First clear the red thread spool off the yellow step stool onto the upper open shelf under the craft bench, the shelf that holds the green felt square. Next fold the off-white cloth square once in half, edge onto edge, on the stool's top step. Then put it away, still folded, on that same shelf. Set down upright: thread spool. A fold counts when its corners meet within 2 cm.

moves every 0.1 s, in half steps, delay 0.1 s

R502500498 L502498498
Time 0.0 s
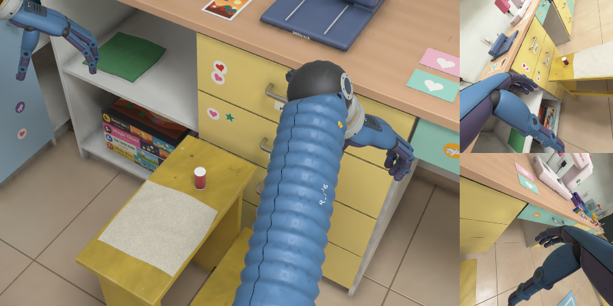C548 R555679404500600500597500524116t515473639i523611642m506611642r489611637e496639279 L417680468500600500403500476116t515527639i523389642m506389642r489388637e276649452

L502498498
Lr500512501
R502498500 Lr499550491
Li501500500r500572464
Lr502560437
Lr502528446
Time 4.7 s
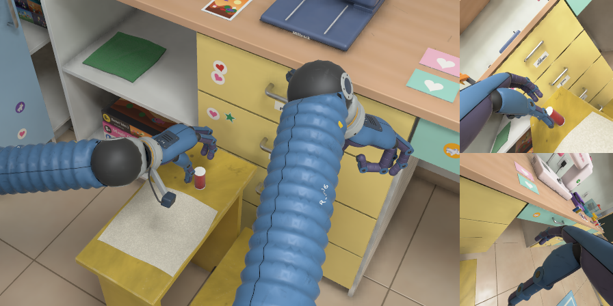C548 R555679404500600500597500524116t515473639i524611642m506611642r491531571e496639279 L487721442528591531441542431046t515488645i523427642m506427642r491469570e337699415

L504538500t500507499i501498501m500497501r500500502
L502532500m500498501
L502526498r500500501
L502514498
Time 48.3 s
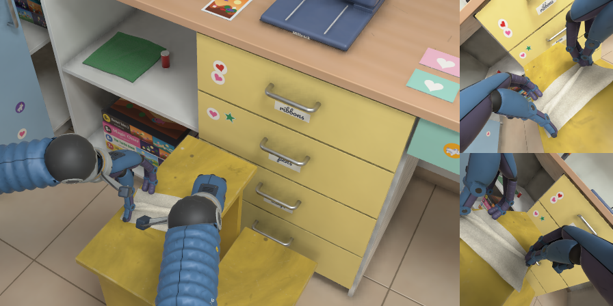C548 R492733420505597523518476595000t515540643i523546642m506546643r490536558e479664265 L457735431516598493458501409066t515504642i524425642m507422641r491468570e316696404

L504500504t501480504i499507499m500507499
L504502504t500483502i500507499m500507499r500499496
L504504506t499503499i501491501m500496502r500500504
L506502506t499508498m500494502
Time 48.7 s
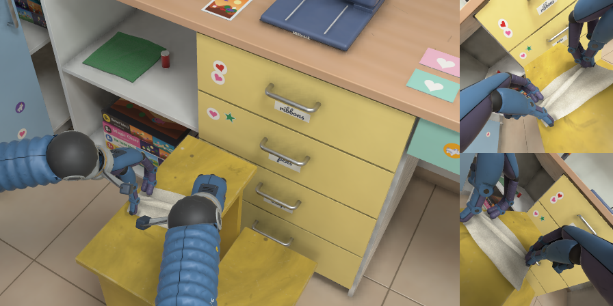C548 R492733420505597523518476595000t515540643i523546642m506546643r490536558e479664265 L457735432516598493458500409040t516487645i523434641m507430640r491468565e316696404

L506502506t499510498
L504500504t499507498
L502500502
L502502500m500498500
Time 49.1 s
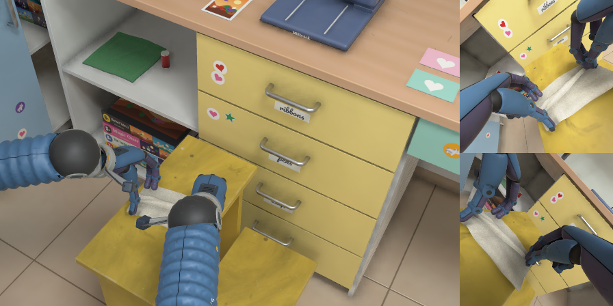C548 R492733420505597523518476595000t515540643i523546642m506546643r490536558e479664265 L458735433516598493458501409057t515496643i524423642m507424642r491468570e317697405

Lt499502499m500497500
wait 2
Lt499501499
Lm499499501
hold
Lt499501499
hold
Lt500501499m500499501
L502496500t500499500i500502500m500501501
L500486498t500495501i500506500m500505501
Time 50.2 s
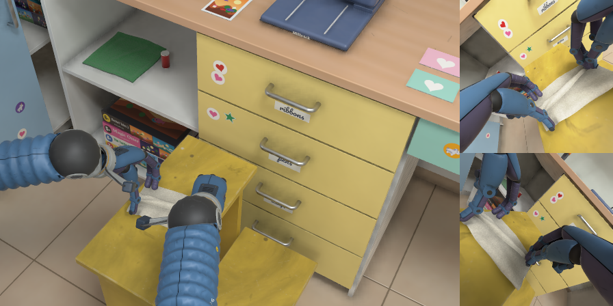C548 R492733420505597523518476595000t515540643i523546642m506546643r490536558e479664265 L458735433516598493457501409057t515495643i524423642m506422642r491468570e317697405

L500476496t500492501i500509500m500508500
L500478494t500489501i500510500m500510499
L499486492t500489500i500510500m500511499
L499494490498500502500t500489500i500510500m500511500
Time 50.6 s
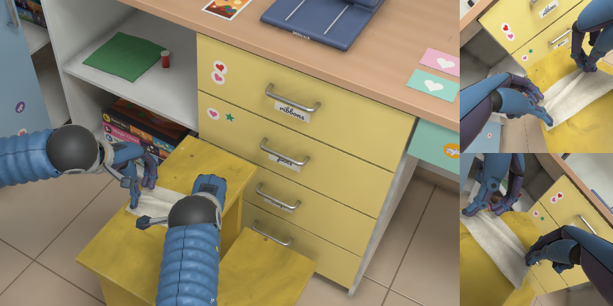C548 R492733420505597523518476595000t515540643i523546642m506546643r490536558e479664265 L457731433516598493458501409037t515485645i524433642m506432642r491468570e317697405

L499496488t500489500i500506500m500511500
L499496488t500495500i500506500m500505500
L497498488t500496500i500504500m500504500
L497498488t500495500i499504499m500502499r500500499
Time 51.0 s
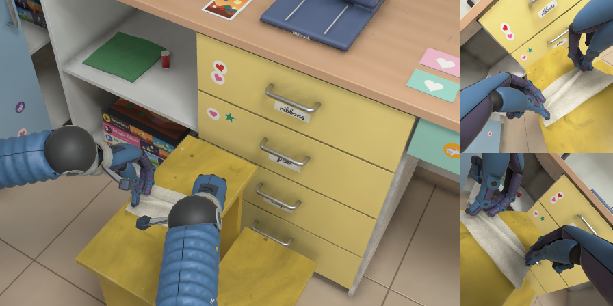C548 R492733420505597523518476595000t515540643i523546642m506546643r490536558e479664265 L457731430515599492458500409016t515474645i524443643m506443642r491468570e317697404

L497498488t500500499i500501500m500501500r500501500
L499500490t500499500i500501500m500501500
L499502490t500501500i501500500m500500501r500500501
L499506492i500500499
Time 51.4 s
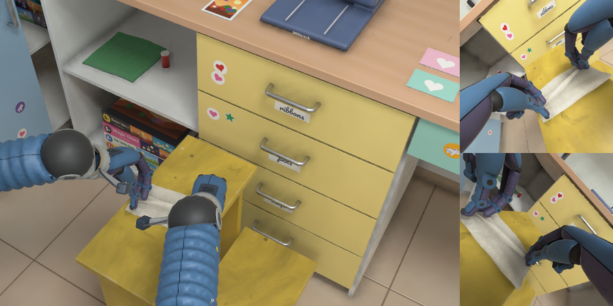C548 R492733420505597523518476595000t515540643i523546642m506546643r490536558e479664265 L456731428515598492458500409012t515472644i524445642m506445642r491469570e316697402

L500512494i500499500
L500518496
L500518498i500500501e488496507
L500510498
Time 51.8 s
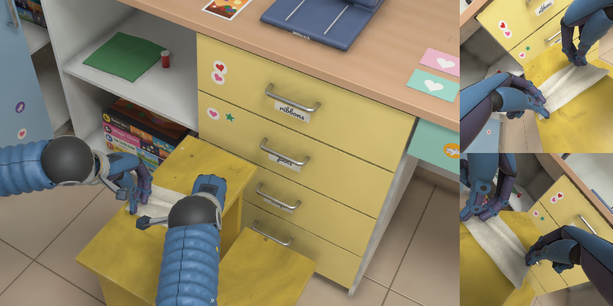C548 R492733420505597523518476595000t515540643i523546642m506546643r490536558e479664265 L456734427515599492457500409012t515472644i524444642m506445643r491469571e316697401

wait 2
Lm501499500
L502500500
L502496502
L502492502m500499500
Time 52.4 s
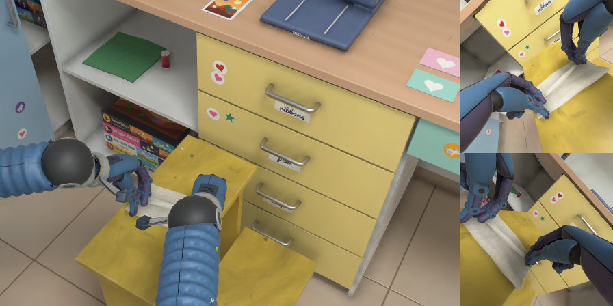C548 R492733420505597523518476595000t515540643i523546642m506546643r490536558e479664265 L456735427515599492457500409012t515472644i524445643m507445642r491469571e315697402

L504494504
L505498508
L504502506
L504506502
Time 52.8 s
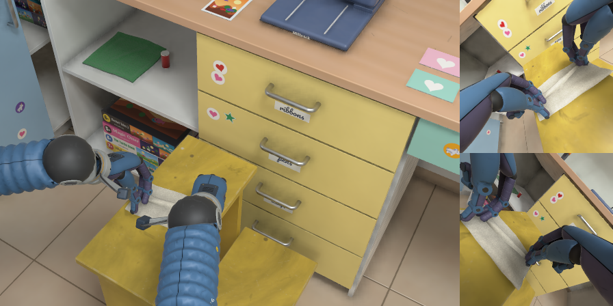C548 R492733420505597523518476595000t515540643i523546642m506546643r490536558e479664265 L456734429515599492458500409012t515472644i524445643m507444642r491469571e316697402

L502504500
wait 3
Lm499500501
L502502500
Lt500499500
hold
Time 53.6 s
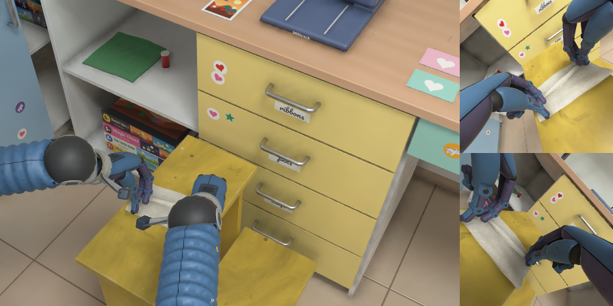C548 R492733420505597523518476595000t515540643i523546642m506546643r490536558e479664265 L456735429515599492458500409012t515473644i524445643m506445642r491469571e316697402

Lm500498502
hold
Lm501498502
hold
Lt500501500i500498500m501496502
L502502500t500505500i500495500m500491502
L504502502t500510500i500492500m500486502
L504502504t500515500i500490500m500482502
L504502506t500518499i500489500m500479501
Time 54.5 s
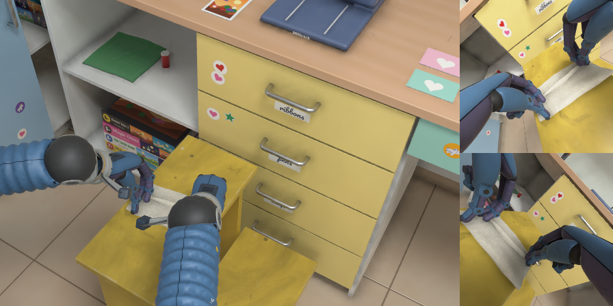C548 R492733420505597523518476595000t515540643i523546642m506546643r490536558e479664265 L457735429515599492458500409020t515476644i524440643m506441642r491469571e316697403

L504502506t500519498i500488499m500478500
L504502506t500511499i500489500m500478500
L504502504t500507499i500489500m499480499
L504502504m499485499
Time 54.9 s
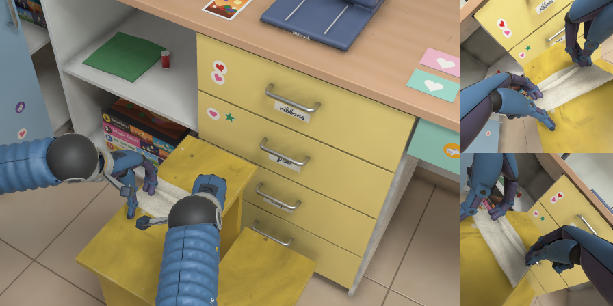C548 R492733420505597523518476595000t515540643i523546642m506546643r490536558e479664265 L457735431515599493458500409060t515497643i524425642m507418641r491469571e317697403

L504502504m499491501
L504502506m500498502
L504502504m500502502
L504502504m500503502
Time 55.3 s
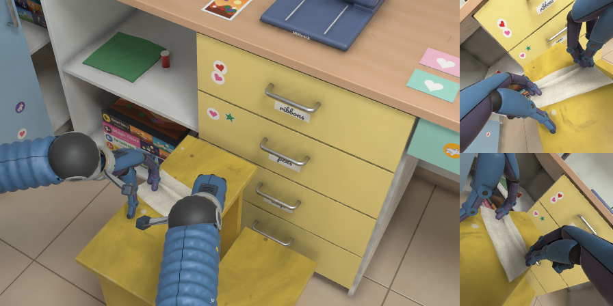C548 R492733420505597523518476595000t515540643i523546642m506546643r490536558e479664265 L458735432516599493458500409072t515499643i524418642m506406640r491469571e317697404

L504502504m500504502
L504504504m500505503
L504504504m500505502
L504504504m500504502
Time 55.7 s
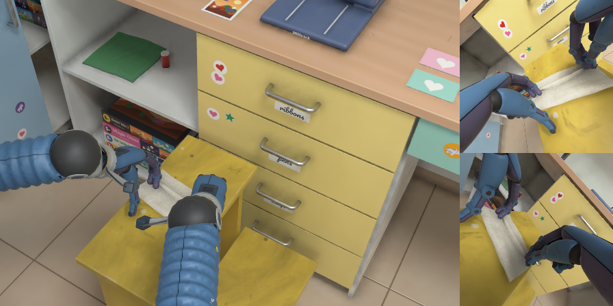C548 R492733420505597523518476595000t515540643i523546642m506546643r490536558e479664265 L458735433516599493458501409069t515499643i524418642m506412641r491469571e318697405

L504506502m500504502
L504504502
L504504502
L504506502m501501501
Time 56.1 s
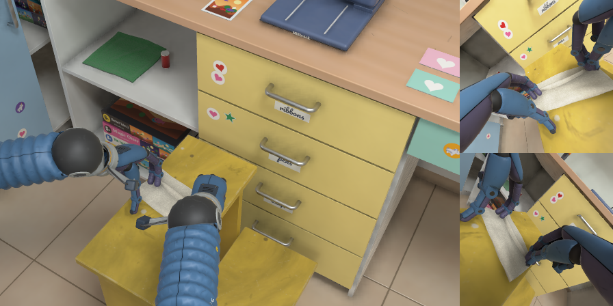C548 R492733420505597523518476595000t515540643i523546642m506546643r490536558e479664265 L459735434516599494458501409066t515499643i524418642m506418642r491469571e318697405

L502504500
Lm501498501
L502504498
Lm500497501
hold
Lm500496501
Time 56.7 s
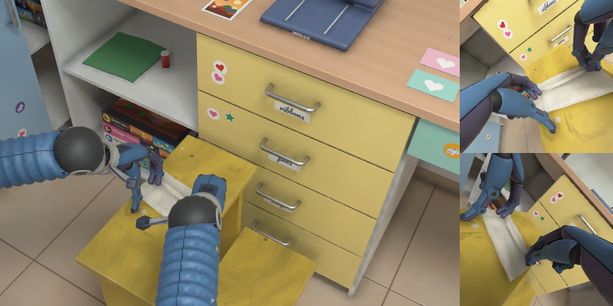C548 R492733420505597523518476595000t515540643i523546642m506546643r490536558e479664265 L459735435516599493458500409065t515499643i524418642m507420642r491469571e319697406

L502496500500500500500t500498500i500502500m500501501
L502486500t500495501i500505500m500505501
L502476500498502502500t500492501i500509500m500510500
L506474502500508504500t500490501i500510500m500511499
L508480503505516508500t500489501i500511500m500511500
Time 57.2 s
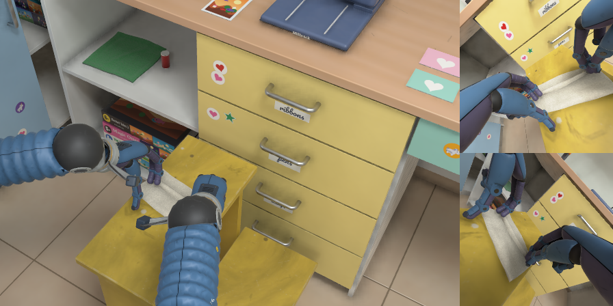C548 R492733420505597523518476595000t515540643i523546642m506546643r490536558e479664265 L459732435515599493457500410055t515495644i524424642m507425643r491469571e319697406

L511486507509522511500t500489501i500511500m500511500
L513490509509524513500t500489500i500511500m500511500
L513492509509526515500t500489500i500506500m500506500
L513492509509524513500t500496500i500505500m500505500e510482565
